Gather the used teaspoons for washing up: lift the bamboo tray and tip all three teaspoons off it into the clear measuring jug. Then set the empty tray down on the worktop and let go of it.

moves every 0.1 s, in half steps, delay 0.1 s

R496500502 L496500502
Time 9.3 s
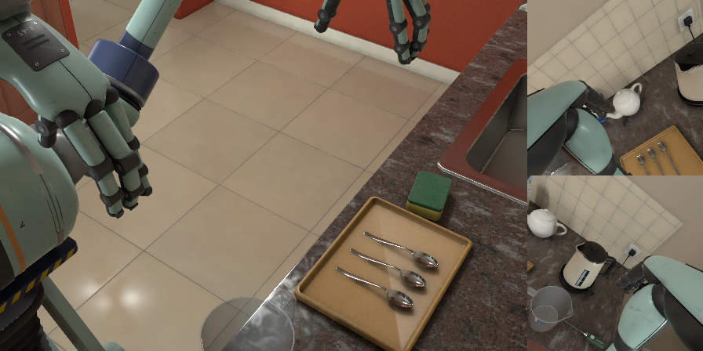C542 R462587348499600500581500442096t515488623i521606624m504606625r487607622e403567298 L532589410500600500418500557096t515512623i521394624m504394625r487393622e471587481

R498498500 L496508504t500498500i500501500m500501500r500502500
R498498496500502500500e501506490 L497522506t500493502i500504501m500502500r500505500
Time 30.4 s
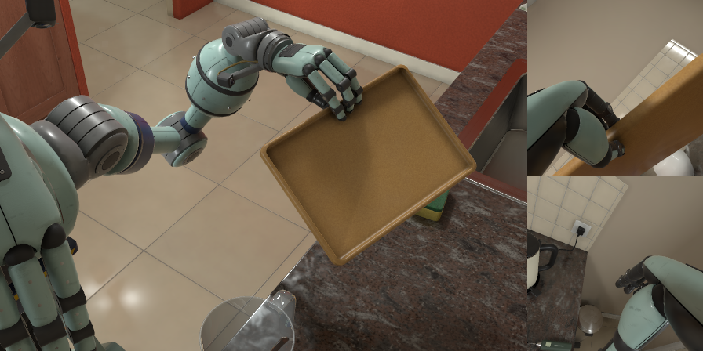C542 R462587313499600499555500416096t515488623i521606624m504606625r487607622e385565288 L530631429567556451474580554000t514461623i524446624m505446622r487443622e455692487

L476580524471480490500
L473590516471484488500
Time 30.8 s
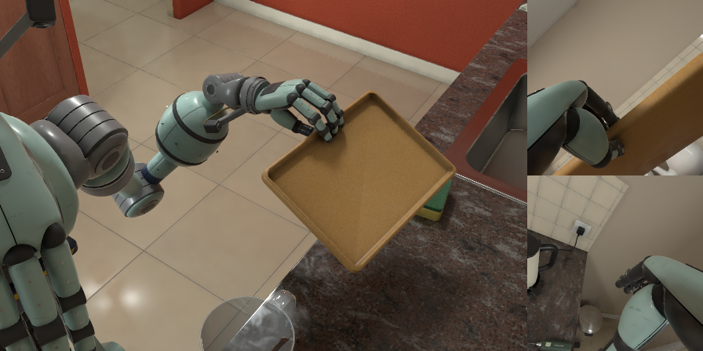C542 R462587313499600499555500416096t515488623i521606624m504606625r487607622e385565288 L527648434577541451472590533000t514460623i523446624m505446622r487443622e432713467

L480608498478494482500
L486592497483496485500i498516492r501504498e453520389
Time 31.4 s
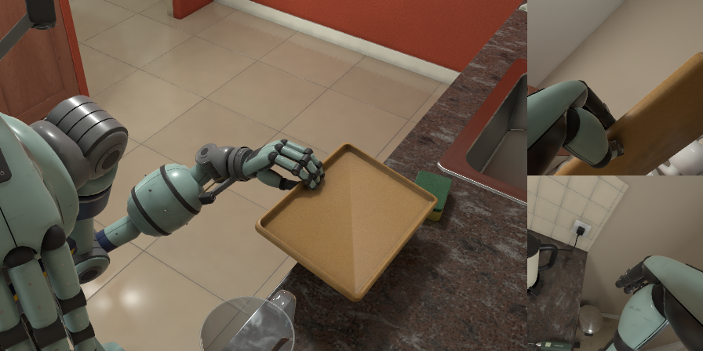C542 R462587313499600499555500416096t515488623i521606624m504606625r487607622e385565288 L523673433584521451484598514000t513460623i519445624m505446623r488444621e412721435

Li499516493
Li495510496r501505498
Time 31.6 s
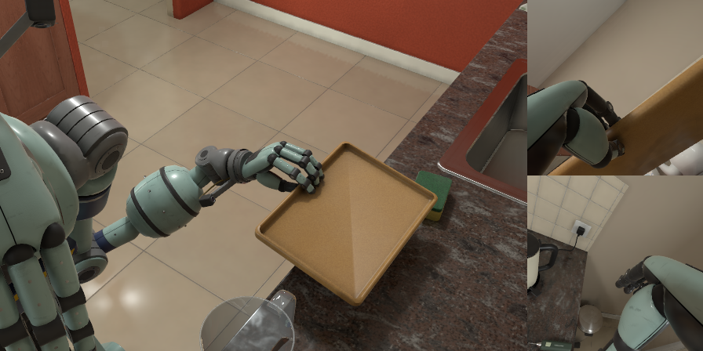C542 R462587313499600499555500416096t515488623i521606624m504606625r487607622e385565288 L523674433585521451484598515000t514461623i526447623m505446623r487443622e412721435

Le503498518
Lt507470485i495512495e490488545
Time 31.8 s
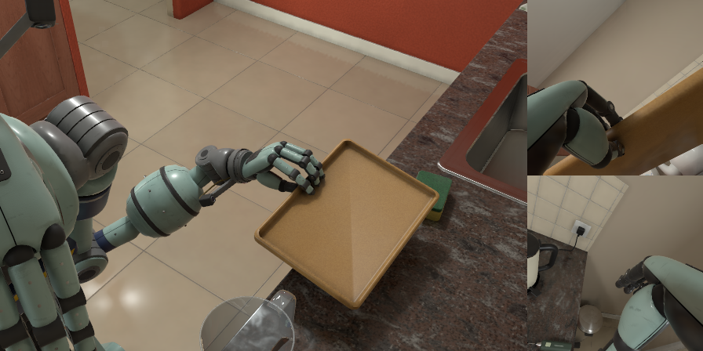C542 R462587313499600499555500416096t515488623i521606624m504606625r487607622e385565288 L523673433584522451484598515000t513461623i525447624m505446623r487442622e412721436

Li497515493e481480564
Le481476568
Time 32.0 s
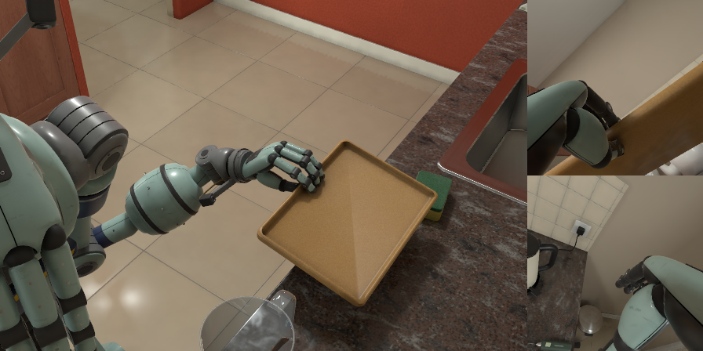C542 R462587313499600499555500416096t515488623i521606624m504606625r487607622e385565288 L523673433584522451484598515000t514460623i521445624m505446623r488443621e407718444

Le487476565
Le493474565
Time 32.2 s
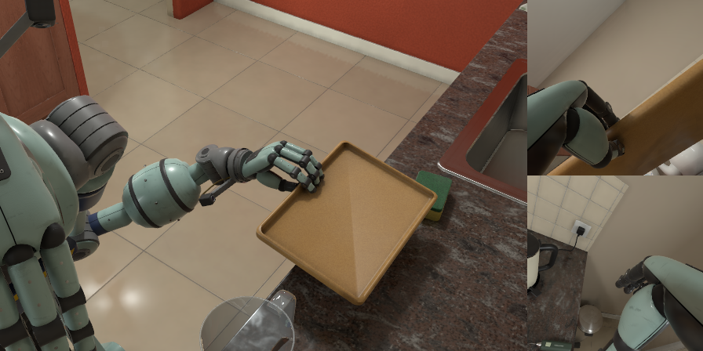C542 R461587313499600499555500416096t515488623i521606624m504606625r487607622e385565288 L523673433584522451484598515000t514460623i523446624m505446623r488444621e406717447

Le497474560
Le503474558
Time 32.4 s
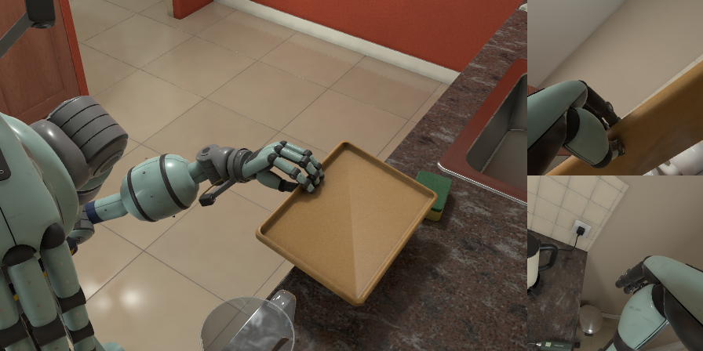C542 R462587313499600499555500416096t515488623i521606624m504606625r487607622e385565288 L523673433584522451484598515000t514460623i524446624m505446623r488444621e403714453

Lt508470485e506476554
Le510476551
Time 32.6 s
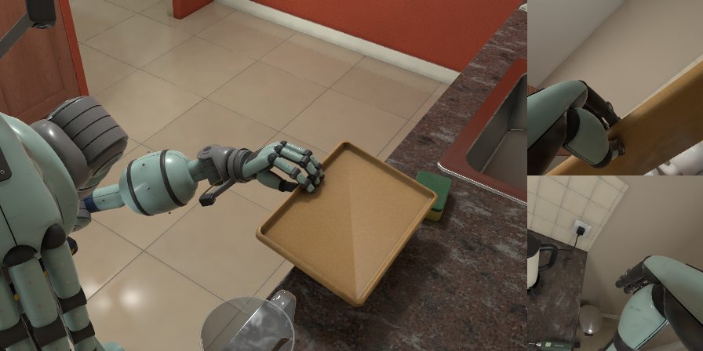C542 R462587313499600499555500416096t515488623i521606624m504606625r487607622e385565288 L523674433584522451483598515000t514460623i524446624m505446623r488444621e401710459

L498502502498500498500e511482539
L496530500494500495500e513514485
